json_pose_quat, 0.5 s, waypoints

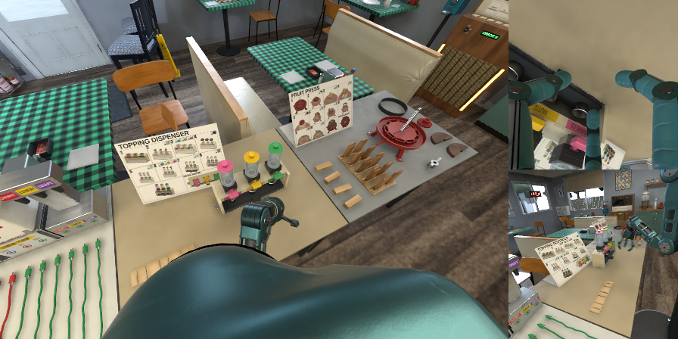R 333 -184 136, 24 0 -97, -16 99 -4, 61, tips 0 -39 153, 34 19 153, -33 19 153. Base. Head -25 55. Camera 95 -31 848, 52 -24 -82, -42 -91 0
{"arm": {"position": [0.333, -0.184, 0.136], "rotation": [0.122, -0.081, 0.989, -0.009], "gripper": 0.061, "thumb": [0.000, -0.039, 0.153], "index": [0.034, 0.019, 0.153], "middle": [-0.033, 0.019, 0.153]}, "base": [0.000, 0.000, 0.000], "head": [-0.438, 0.959]}

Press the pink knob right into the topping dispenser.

{"arm": {"position": [0.295, -0.212, 0.119], "rotation": [0.079, 0.008, 0.997, 0.000], "gripper": 0.079, "thumb": [0.000, -0.047, 0.153], "index": [0.041, 0.024, 0.153], "middle": [-0.041, 0.024, 0.153]}}
